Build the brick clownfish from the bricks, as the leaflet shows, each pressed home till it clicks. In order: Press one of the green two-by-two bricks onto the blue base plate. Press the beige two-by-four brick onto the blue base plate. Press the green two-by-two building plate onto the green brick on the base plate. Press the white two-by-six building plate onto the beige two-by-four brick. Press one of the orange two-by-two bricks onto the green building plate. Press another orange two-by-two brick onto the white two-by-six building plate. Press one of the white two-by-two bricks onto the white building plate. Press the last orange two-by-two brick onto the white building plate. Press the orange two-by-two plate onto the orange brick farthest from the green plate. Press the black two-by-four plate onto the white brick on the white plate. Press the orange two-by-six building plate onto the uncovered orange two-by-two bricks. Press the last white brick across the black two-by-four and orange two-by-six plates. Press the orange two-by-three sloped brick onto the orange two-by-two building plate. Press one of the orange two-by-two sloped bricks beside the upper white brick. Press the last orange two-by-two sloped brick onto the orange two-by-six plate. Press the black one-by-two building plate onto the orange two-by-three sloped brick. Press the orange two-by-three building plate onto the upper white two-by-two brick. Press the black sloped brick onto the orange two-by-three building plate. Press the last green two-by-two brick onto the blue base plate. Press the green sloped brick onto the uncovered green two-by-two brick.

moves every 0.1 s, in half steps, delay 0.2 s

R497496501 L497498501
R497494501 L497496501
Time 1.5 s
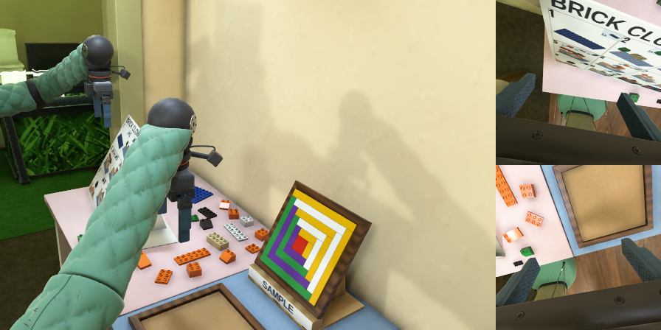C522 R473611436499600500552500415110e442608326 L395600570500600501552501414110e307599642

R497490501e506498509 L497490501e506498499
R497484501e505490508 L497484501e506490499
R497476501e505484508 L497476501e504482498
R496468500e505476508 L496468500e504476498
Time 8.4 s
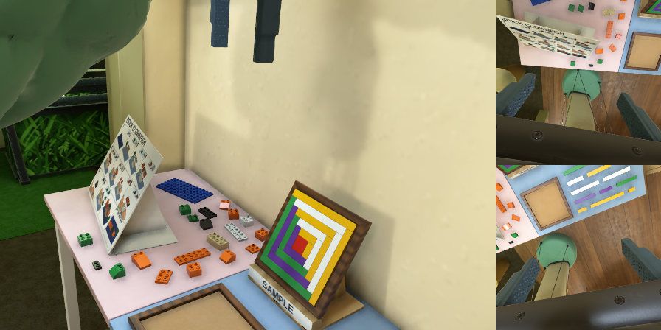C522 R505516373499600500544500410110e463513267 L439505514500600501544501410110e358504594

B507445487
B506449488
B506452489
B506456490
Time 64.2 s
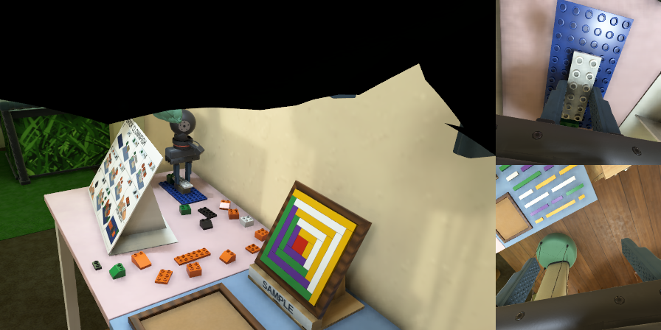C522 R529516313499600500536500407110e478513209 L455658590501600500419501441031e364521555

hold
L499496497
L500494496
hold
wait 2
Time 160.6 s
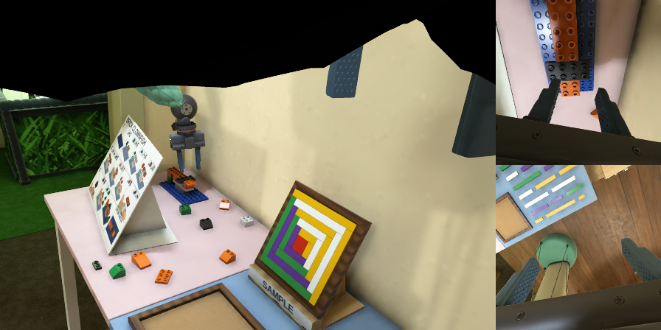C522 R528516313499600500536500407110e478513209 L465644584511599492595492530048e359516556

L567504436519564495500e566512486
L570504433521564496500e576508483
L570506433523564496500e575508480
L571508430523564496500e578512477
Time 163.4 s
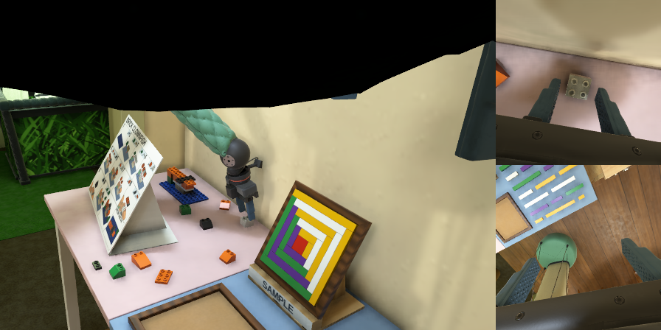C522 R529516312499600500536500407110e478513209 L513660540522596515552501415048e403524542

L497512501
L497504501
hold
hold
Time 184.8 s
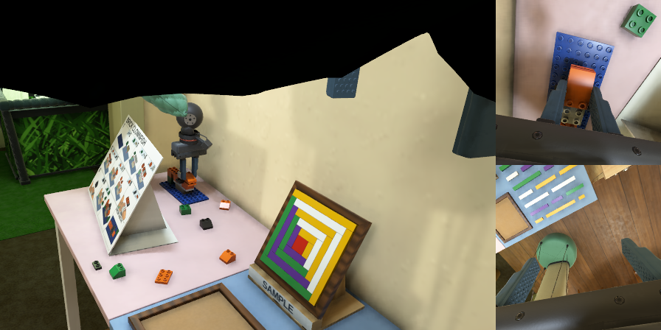C522 R528516313499600500536500407110e478513209 L461649583501600500420501440030e363518555

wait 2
L498500499
L496504499
L497508497
L497514497
L497518497
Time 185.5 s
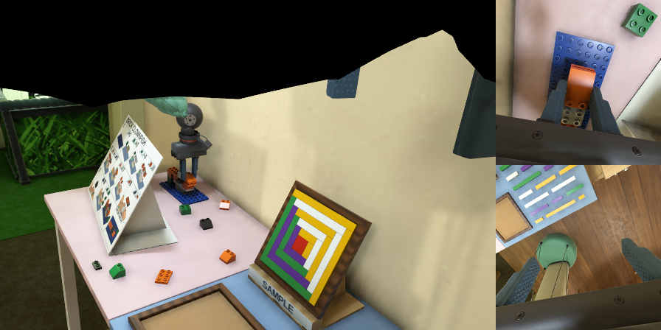C522 R528516313499600500536500407110e478513209 L461650583501600500420501441030e363519555

L497520497
hold
hold
L496508499
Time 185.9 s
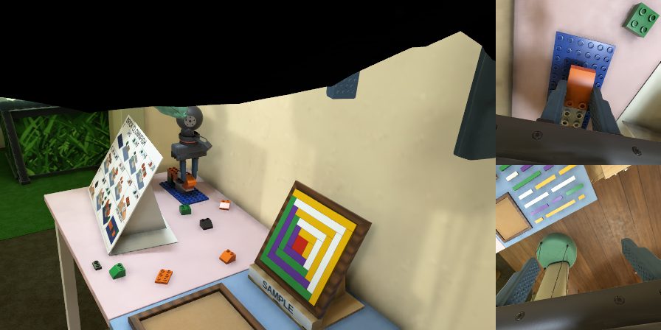C522 R528516312499600500536500407110e478513210 L461651583501600500420501441030e364519555

L496502499
L496500499
hold
hold
hold
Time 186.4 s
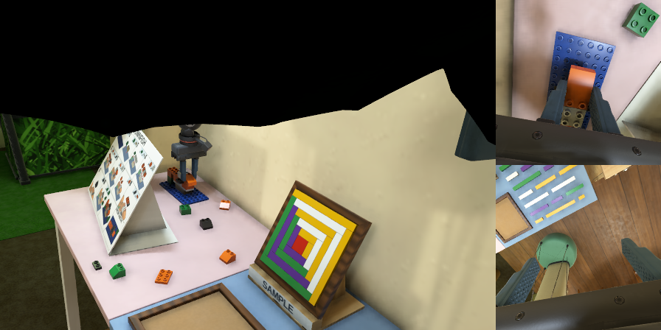C522 R529516313499600500536500407110e478513210 L461651583501600500420501441030e364519555

L499496497
hold
L498496499
hold
L496496499500500500515
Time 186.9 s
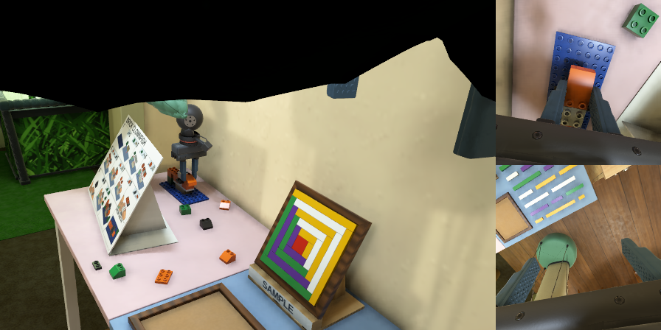C522 R529516313499600500536500407110e478513209 L462651583501600500420501440030e364519555

hold
hold
hold
hold
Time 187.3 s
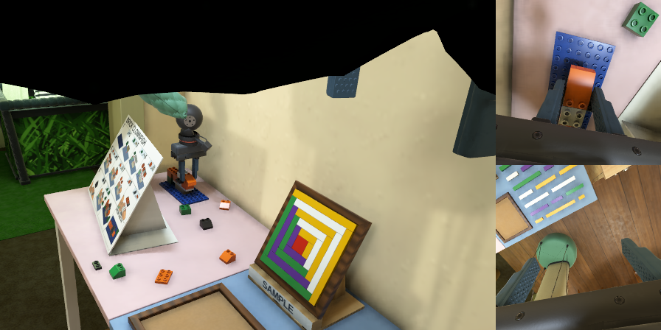C522 R528516313499600500536500407110e478513209 L461651583501600500420501440045e363519555

L500486500
L500474500
L505464487500496500500
L511460468500492500505
L523468438500482500500
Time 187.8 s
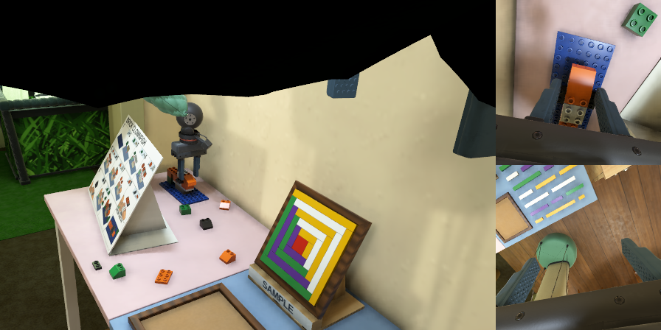C522 R529516313499600500536500407110e478513209 L461649583501600500420501440045e362518555

L535478408500470500500e532494496
L545492389500458500497e551500492
L547500388500448500500e560506490
L547506388500438500500e564514487
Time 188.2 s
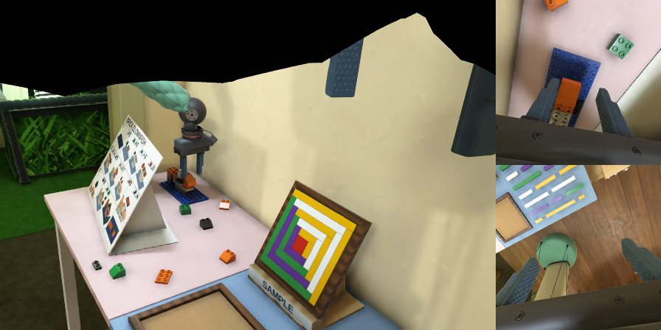C522 R528515313499600500536500407110e478513209 L466643571501600500428501431050e363516556

L546508387500432500500e562520484
L544510386500428500500e568520482
L541512392500426500500e571524479
L544510391500424500500e574524476
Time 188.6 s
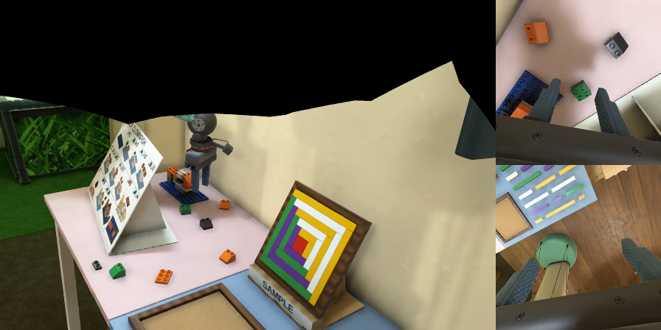C522 R529516313499600500536500407110e478513209 L476644549501600501462501407047e372516554

L543510392498426499500e573528473
L546510391498430499500e577526470
L542514390500432500500
L542514390500438500500
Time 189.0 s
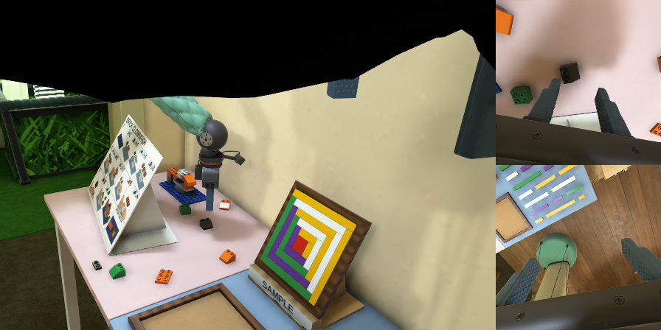C522 R529516313499600500536500407110e478513209 L486647526500600501514501401047e384520550

L541514398500446500500e576532462
L540520406501456498500
L536526415501468498500
L522530440498482499500
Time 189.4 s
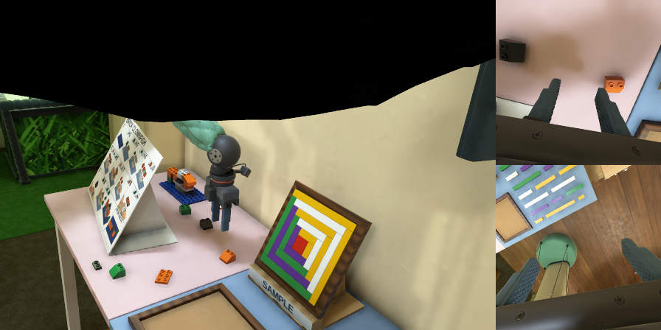C522 R529516312499600500536500407110e478513209 L495650504499600501555502417047e397525544

L513524468498492499500
L502516490
L499506497
hold
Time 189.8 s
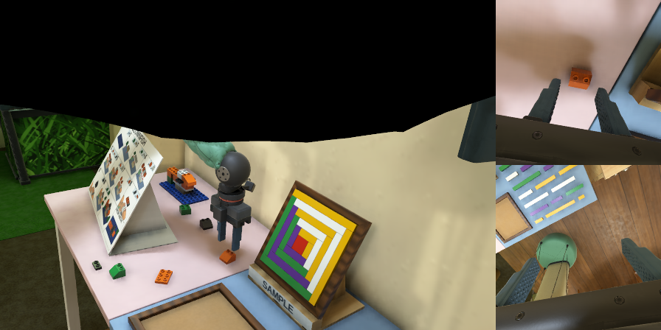C522 R529516312499600500536500407110e478513209 L501656491499600501568501426047e406531539

hold
hold
hold
hold
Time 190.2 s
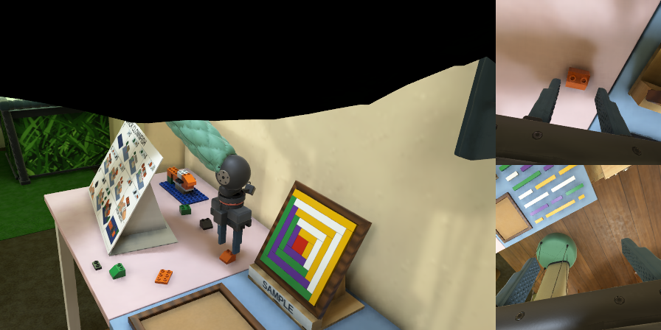C522 R529516312499600500536500407110e478513209 L501657490500600501568501426047e407532538

L498498506
hold
L497498503500498500500
hold
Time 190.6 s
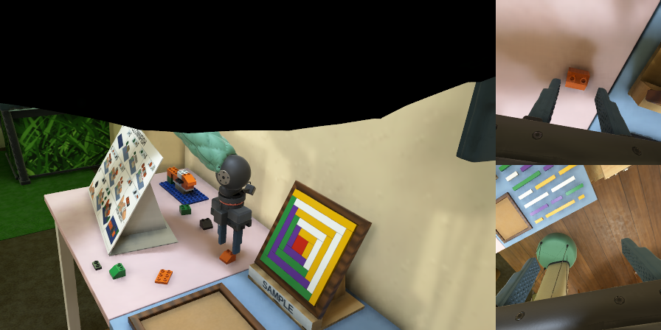C522 R529516312499600500536500407110e478513209 L501657490500600501568501426047e407532538

hold
L497508501
L497520501e517516485
L497530501e520518482
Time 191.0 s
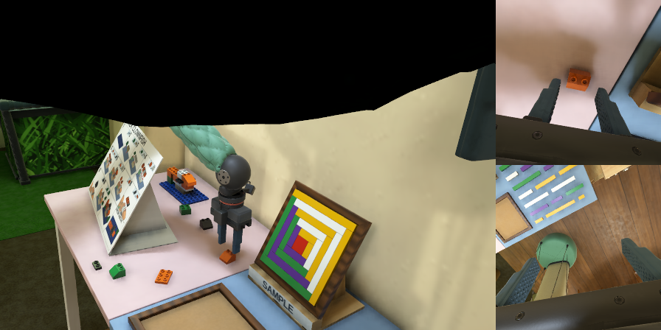C522 R529516312499600500536500407110e478513209 L501657491499600501568501427047e406532538

L497530501
L498524499
L498514499
hold
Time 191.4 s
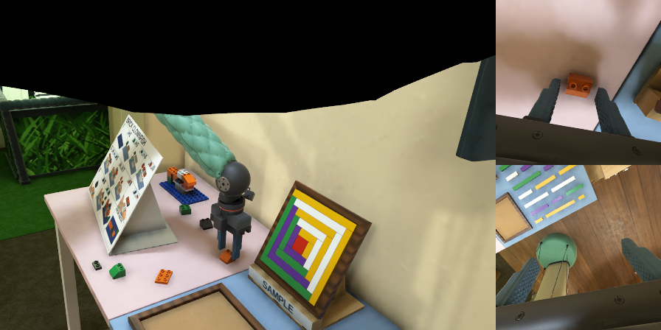C522 R529516312499600500536500407110e478513209 L501663491499600501568501427047e408534537

hold
L497496501501500498460
L497498501500500500460
L497498501500500500460
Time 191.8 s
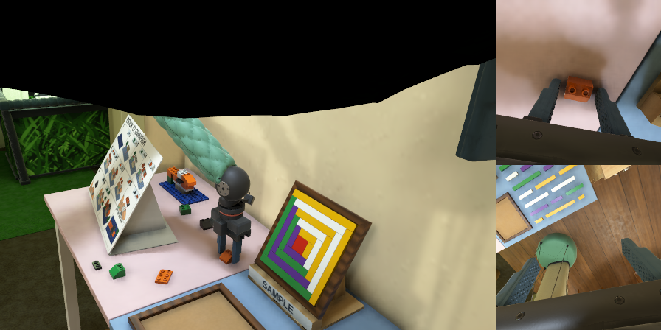C522 R529516312499600500536500407110e478513209 L501665491499600501568501427047e408535536

L500498500500500500469
hold
hold
hold
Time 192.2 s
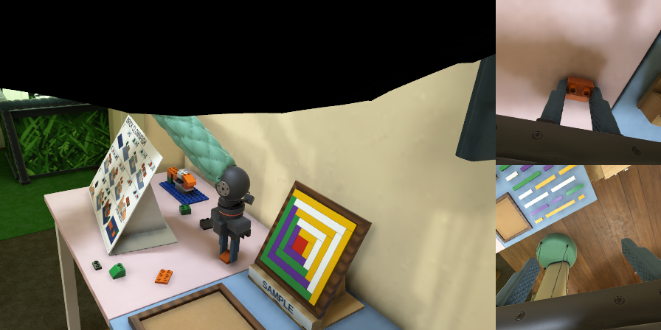C522 R529516312499600500536500407110e478513209 L501665491499600501568501427030e408535536

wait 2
L497484503
L492470510500502500500
L482458534500508500500
L470456559500514500500e468470526
L456456588500524500500e452464534
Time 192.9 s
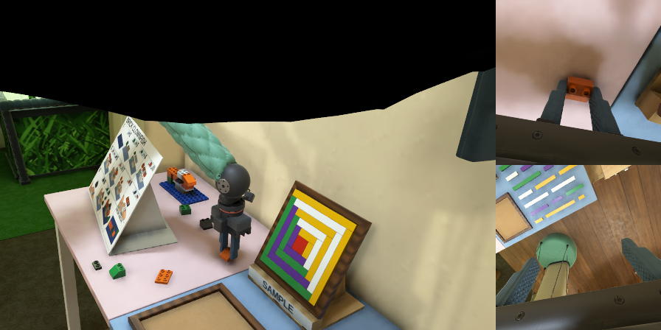C522 R529516312499600500536500407110e478513209 L501662491500600501568501427030e407534537

L450458596498532499500e445466534
L446464608500542500500
L446468608500548500500
L446474603499552502500
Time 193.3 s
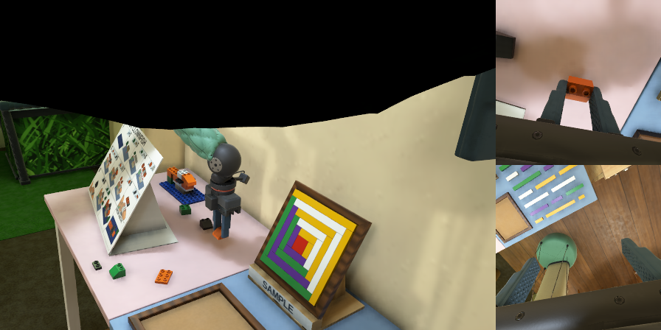C522 R529516312499600500536500407110e478513209 L494654507500600501556501417030e396526545

L447474606500556500500e446480521
L448476602500558500500e457478517
L447478604502560501500e455482514
L449476607502564501500e456486513
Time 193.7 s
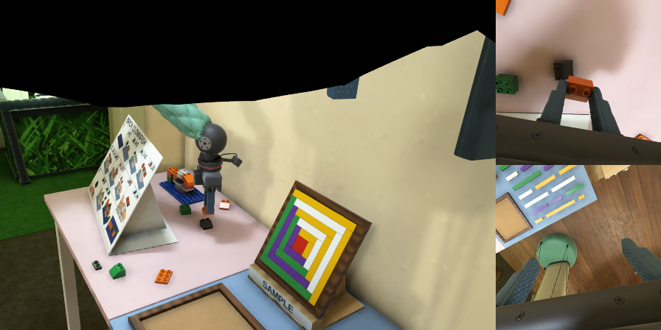C522 R528516312499600500536500407110e478513209 L483648529501600501522501402030e381520551

L449476607500564500500e457488511
L448474602500562500500e460490510
L444474607500560500500e456490508
L447474604500558500500e461494506
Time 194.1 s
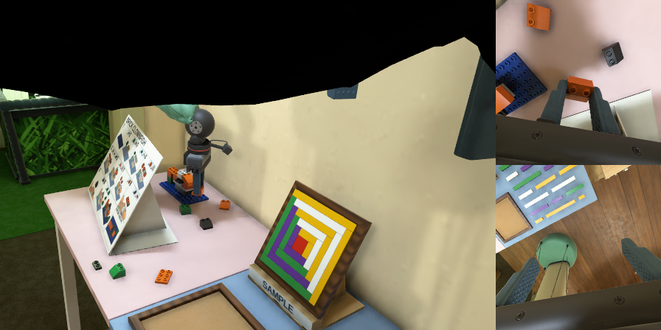C522 R529516313499600500536500407110e478513209 L473644550501600501478501402030e369516555

L450476603502554501500e471494503
L449482605502548501500e478498502
L451490605500542500500e489504500
L454500598500534500500e496512499
